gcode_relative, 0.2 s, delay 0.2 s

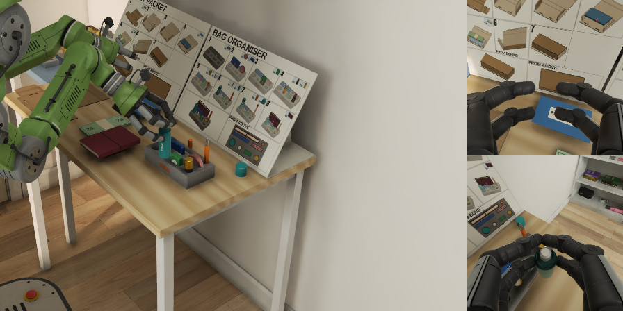R 466 -150 159, 56 -58 -59, -71 -70 0, 0, tips 18 -10 142, 18 3 140, -18 21 146, -18 -20 146. L 553 274 158, 76 31 -57, 38 -93 0, 24, tips 18 20 131, 18 -20 131, -18 -20 131, -18 20 131. Base. Camera -134 -1261 878, 50 69 -53, 83 -56 6

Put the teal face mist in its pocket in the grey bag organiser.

T1 G91 G1 X8.9 Y35.2 Z-9.1 A0.0 B0.4 C7.5 S0.0
T2 G91 G1 X0.0 Y0.0 Z0.0 A0.0 B0.0 C0.0 S23.6
